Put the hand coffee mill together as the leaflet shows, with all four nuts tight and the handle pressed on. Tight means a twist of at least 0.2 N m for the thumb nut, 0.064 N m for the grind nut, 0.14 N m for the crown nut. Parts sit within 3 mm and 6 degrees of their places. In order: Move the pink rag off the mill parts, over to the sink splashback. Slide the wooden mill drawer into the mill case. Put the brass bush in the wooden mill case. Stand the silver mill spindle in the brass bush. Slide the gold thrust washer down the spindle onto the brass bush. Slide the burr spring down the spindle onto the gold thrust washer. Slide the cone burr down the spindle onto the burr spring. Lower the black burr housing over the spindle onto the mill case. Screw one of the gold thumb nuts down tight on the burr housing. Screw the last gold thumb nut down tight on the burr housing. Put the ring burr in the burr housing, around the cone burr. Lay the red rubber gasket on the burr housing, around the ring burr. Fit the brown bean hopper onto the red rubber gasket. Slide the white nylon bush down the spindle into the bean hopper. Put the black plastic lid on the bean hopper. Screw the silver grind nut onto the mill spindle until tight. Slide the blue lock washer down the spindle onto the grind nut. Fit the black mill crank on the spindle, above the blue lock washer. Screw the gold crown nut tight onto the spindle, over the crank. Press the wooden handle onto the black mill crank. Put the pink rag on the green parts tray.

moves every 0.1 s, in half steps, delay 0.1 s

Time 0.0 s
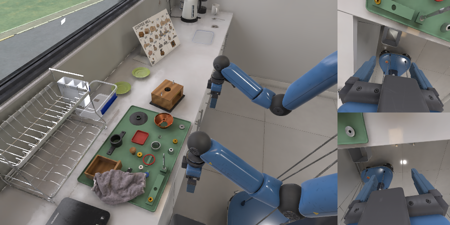C545 R561693460500600500523500597094e624658416 L524693347500600500523500597094e592656311

hold
R492492503502500504500 L498494504500500502500
R479482510503502510500 L491484507501500506500
R463470522506504519500 L482472512503500510500
R450458530509506527500 L476462517505500513500
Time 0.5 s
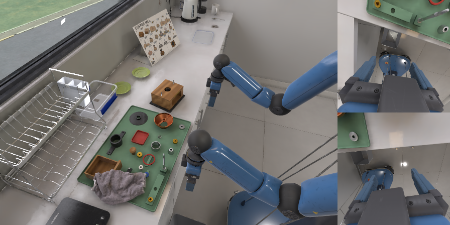C545 R557689462492600502525500597094e623658417 L522690348496600501523500597094e591656311

R441450535508506531500 L471456521504500515500
R439446535508506533500 L471456523504500517500
R435448538510508533500 L469462524502500514500
R430450544510508531500 L465464524503500512500
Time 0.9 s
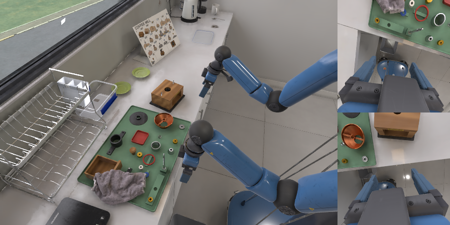C545 R545679469472596508529500596094e620656420 L516682352486599504523500597094e589654313

R426458545509506527500 L463468526503500508500
R424468547509504525500 L460470527501500506500
R422472549509504523500 L460472529
R422472549510506521500 L462474532502500502500
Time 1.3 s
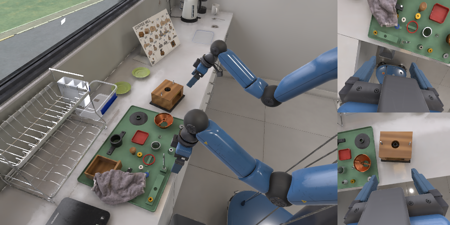C545 R529671479454587516533500594094e615653424 L508675358480598505523500597094e583650317

R422470549510506521500 L462476532502500502500
R422470549510506521500 L462476530
R422472549510506521500 L462474530500500502500
R422474549510504521500 L462474530
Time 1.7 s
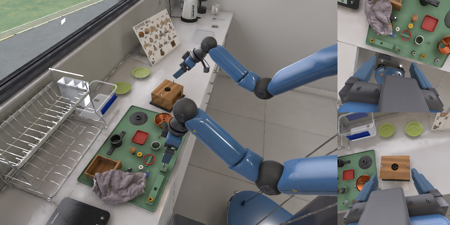C545 R511665490442578524538500593094e607647430 L499669365479598505523500597094e575644323

R424474549510504521500 L462476530502500502500
R425472551510506521500 L460476529502500504500
R426472549510506521500 L462476528
R427472550510506521500 L462478530
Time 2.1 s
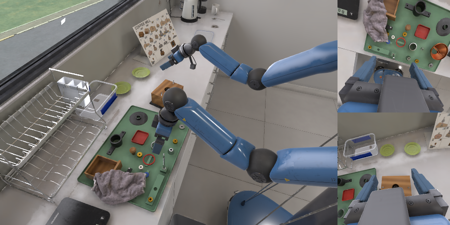C545 R494659501432566531541500591094e599638435 L490664372477597505523500597094e568635328

R438476543508504519500 L467480526502500502500
R454480533506504515500 L474482519
R474488519505502509500 L485488510
R491494507
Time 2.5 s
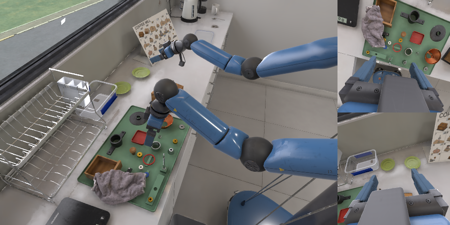C545 R482654509425555537544501590094e591628441 L483660377476597506523500597094e563627332

R500498500
hold
hold
L500500500
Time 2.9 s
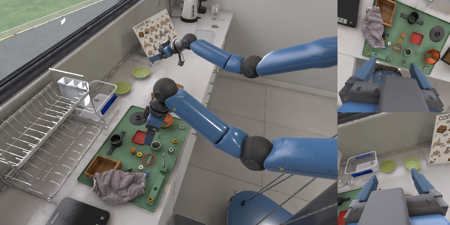C545 R481654510425554537544500590094e590626441 L483660377476597506523500597094e562626332

hold
B502495499
B506487498
B509479497
B513471495
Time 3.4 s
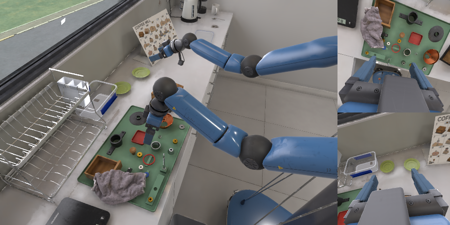C545 R481653512425554537544500590094e590627444 L483660379476597507524499597094e562626335

B516463493
B519456492
B521451491
B523446491
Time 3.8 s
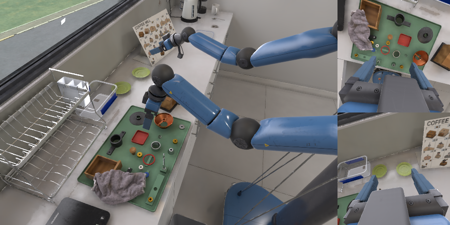C545 R482654536426554539546500589094e589627468 L480660403476597507526500597094e558626361

B524443490
B526439490
B527437489
B527436489
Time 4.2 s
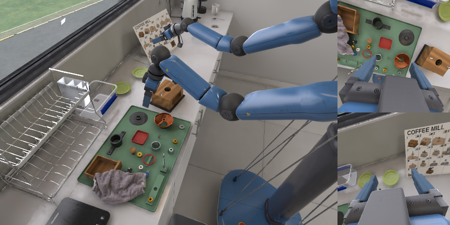C545 R483654564427554541549500587094e588626491 L478660432476597507528500596094e555626383

B527438489
B526439489
B525442490
B523447491
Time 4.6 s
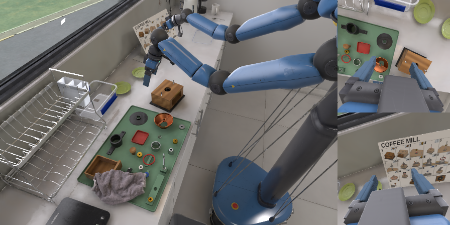C545 R486654601428555543552500586094e588626522 L476660468477597508532500595094e551626417

B521452491
B518457492
B516463494
B513471495
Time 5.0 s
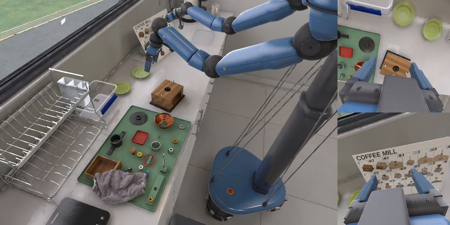C545 R489654628429555545554500584094e589626547 L476660496477597508534500594094e549626443

B509479496
B505487498
hold
hold
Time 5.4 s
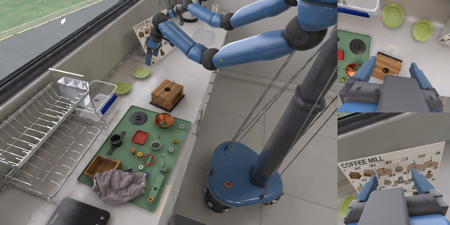C545 R491655642430555546555500584094e590626559 L476661509477597508535500594094e549626455

hold
hold
hold
hold
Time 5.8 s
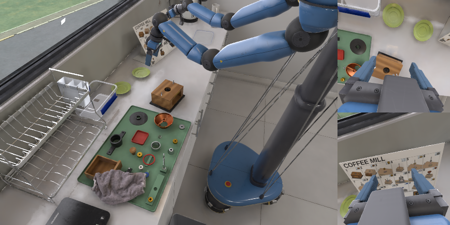C545 R491654640430554546555500584094e590626559 L476660508477597509535500594094e549626454

hold
hold
hold
hold
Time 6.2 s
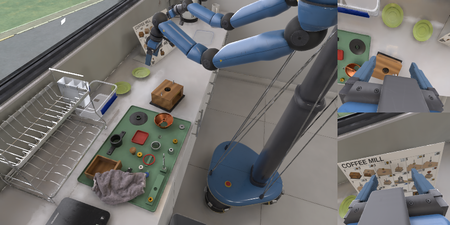C545 R491654641430554546555500584094e590626559 L476660509477597509535500594094e549626455

R502506496500498496500
R505518495499494490500
R505530491500492484500
R505536489500490480500
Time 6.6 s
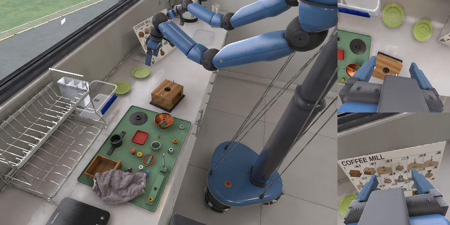C545 R491656640431557544553498585094e590626559 L476660508477597509535500594094e549626454

R508538487501490478500
R508534487501490478500
R505526489500492482500
R505518493500494486500
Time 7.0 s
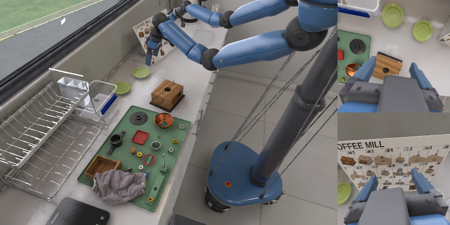C545 R493664637438567540546490588094e588624560 L476660508477597509535500594094e549626455

R503510494
R502502498
hold
hold
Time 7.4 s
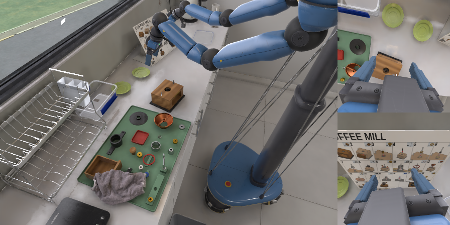C545 R493667636441571538542487590094e587622560 L476660508477597509535500594094e549626455

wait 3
R500498500
hold
R500498500
hold
hold
R517532490497498496500
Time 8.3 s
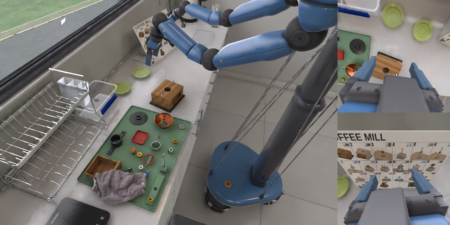C545 R493666636441571538542487590094e587622560 L476660508477597509535500594094e549626455

R535566478493498491500
R541580475493500489500
R537570476493500489500
R522544483
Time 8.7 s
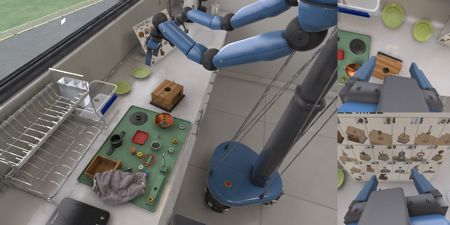C545 R500680632445576535541488590094e590627558 L476660508477597509535500594094e549626455

hold
hold
R500498500
hold
B499507495
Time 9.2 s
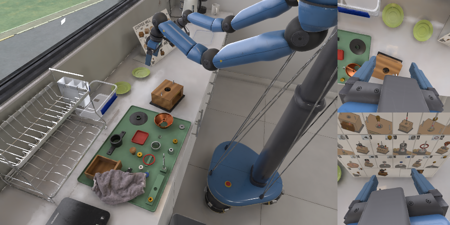C545 R502684631447578534541489591094e591629557 L476660508477597509535500594094e549626455

B497519488
B495532481
B493543475
B492550471
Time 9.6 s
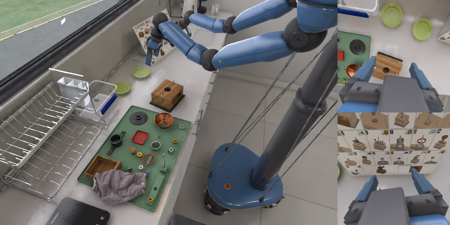C545 R508685628448578535545489589094e594629547 L477660507477597509539500592094e547626447

B492553469
B492551469
B493546471
B494537477
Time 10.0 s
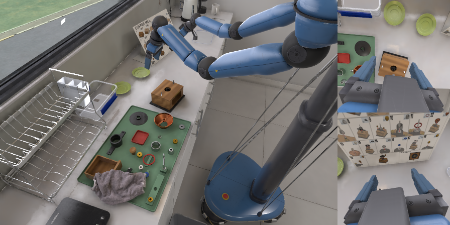C545 R518683617451577540552488585094e598629533 L477660498478597512547499589094e543626437

B496526484
B498513492
hold
hold
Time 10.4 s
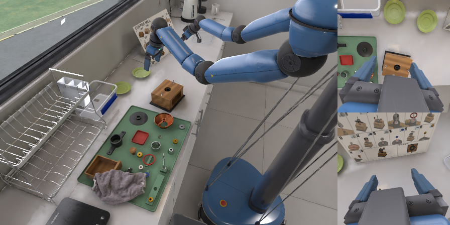C545 R524683611453577543556488582094e599629524 L477660495479597513551499586094e540626430

hold
hold
hold
hold
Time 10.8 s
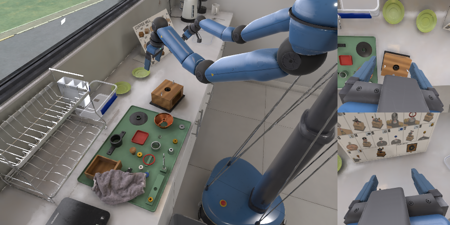C545 R524684613453578542556489582094e600629524 L478660497479597513551500586094e540626430

hold
hold
hold
R506502487 L500500482500498500500
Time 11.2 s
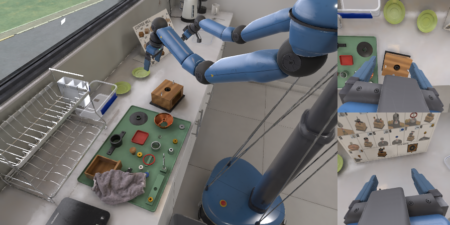C545 R524683612453578542556489582094e599629524 L477660496479597513551500586094e540626430

R508502465498498500500 L497502457500496500500
R511502441496496500500 L494504433502494502500
R513498427496496500500 L490506414502494502500
R516500421496496500500 L491506404500494502500
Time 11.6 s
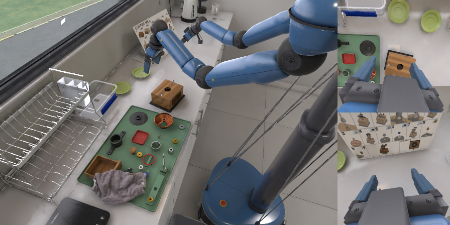C545 R526684605453578541555490583094e602637518 L477661488478597513549500587094e541632425

R515502423496496502500 L493504405500492502500
R515506425494496501500 L493506408500492502500
R517506428494496499500 L493508410500492500500
R519504428494496499500 L493508410500492500500
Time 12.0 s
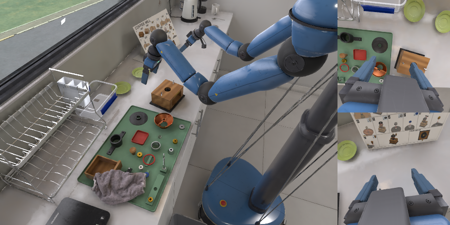C545 R529684588451579537552493585094e609648506 L475662467476596512544500590094e543642413

R517504424494496499500 L493508408500494502500
R515502423496494500500 L491508406500494502500
R515504423496494500500 L491508404500492502500
R513506425496494500500 L489506406500492502500
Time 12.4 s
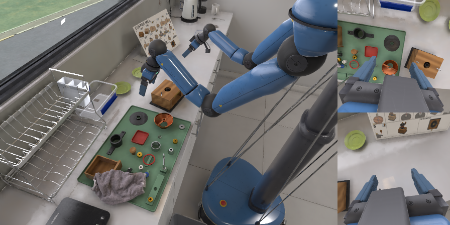C545 R533685572451581532549496587094e615655496 L473664447474596512539500592094e546649402

R513506427496494500500 L487506408500492500500
R509508425496492500500 L487508408500492500500
R509508425496490500500 L487510406498492500500
R507508424496490500500 L483512407498492498500
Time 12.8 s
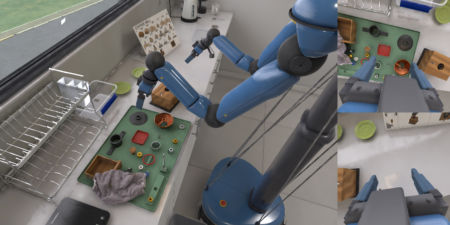C545 R536686555450582528545498589094e622659486 L471665426473596511534499594094e548653392

R507508422496490498500 L479514409498492498500
R503508422496490498500 L479518409498492496500
R499508423498488500500 L479518409498492496500
R499510423498486498500 L479516411498492496500
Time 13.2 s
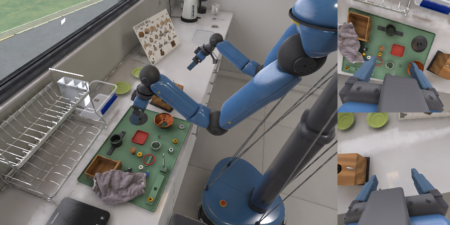C545 R537688538449583522538499592094e628662478 L467669406474596508528499596094e548654384

R501512424498486498500 L479514411498492498500
R499512423498486498500 L478514413498492498500
R499512421498486498500 L481514411498492496500
R497510421498484498500 L481514409498492496500
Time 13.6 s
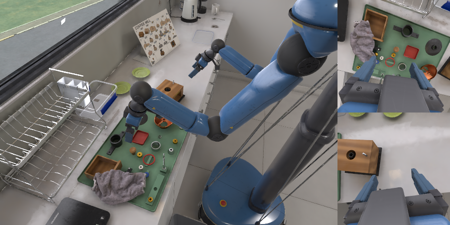C545 R537691521448584516529500596094e633663472 L462672386476597506522499597094e546654377

R497510423498484500500 L481516407498492498500
R497510423498484500500 L481516407498492498500
R499512423498486498500 L481514411498494496500
R500510437498488498500 L484512430498494498500
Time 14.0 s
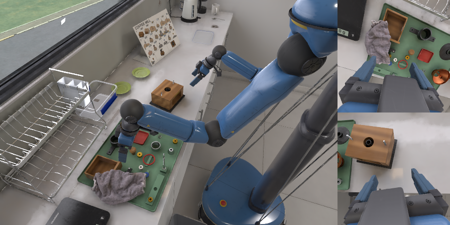C545 R537693504448585509517500598094e639664469 L458676366479598505517499599094e543652370

R499508458500492500500 L490508450
R500504480500496500500 L497504475498498500500
R501500494 L499498494
hold
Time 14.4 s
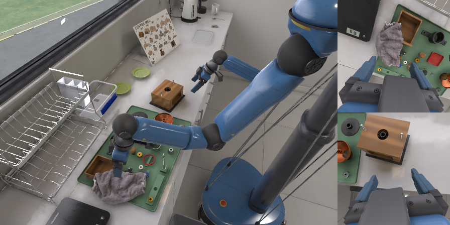C545 R537695494448585506511500599094e641664467 L456678354480598503514499599094e540650366

hold
L492516499498504496495
L482536496497508492484
L471556492497512490500
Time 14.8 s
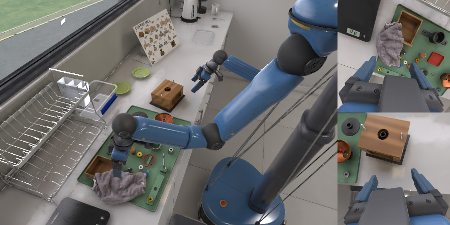C545 R537695494448585506511500599094e641664467 L455679354481598503515500599094e539650366

L463570489495516487475
L461576489496518485500
L463576491496516485491
L469570492495514487500
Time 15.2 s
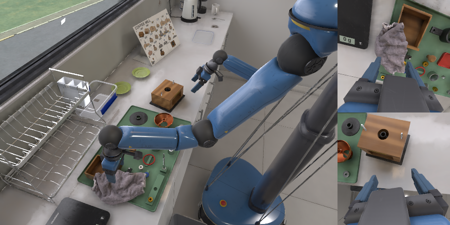C545 R537695494448585506511500599094e641664467 L447694352492600502526500597069e531643364

L477562493497512492497
L486550498498508496500
L492542501
L496538502
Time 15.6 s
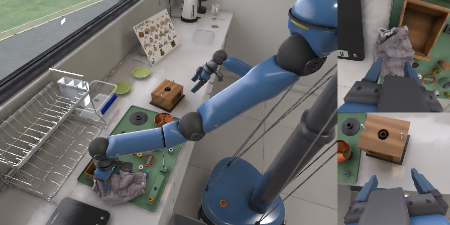C545 R537695494448585506511500599094e641664467 L442708351500600500534500594061e520633363

L498538502
L498532500500500500500
L502536500498500500497
L500536500
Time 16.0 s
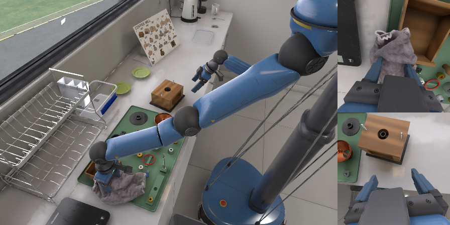C545 R538694494448585506511500599094e641664467 L441713351499600501535499594061e514625362

L500534500
L498532500496498500496
L500532500
L504528502494498499505
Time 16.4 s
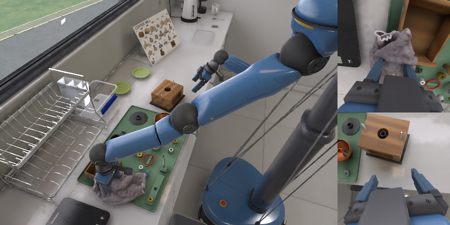C545 R538695494448585506511500599094e641664467 L441714351499600502535498594056e512622361

hold
hold
L507516509
hold
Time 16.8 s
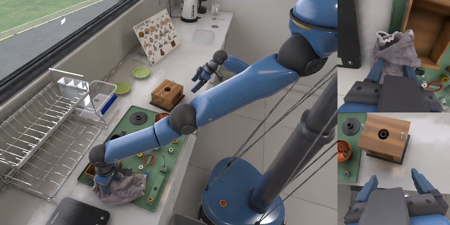C545 R537695494448585506511500599094e641664467 L441715350499600501535500594055e512623362

hold
hold
hold
hold
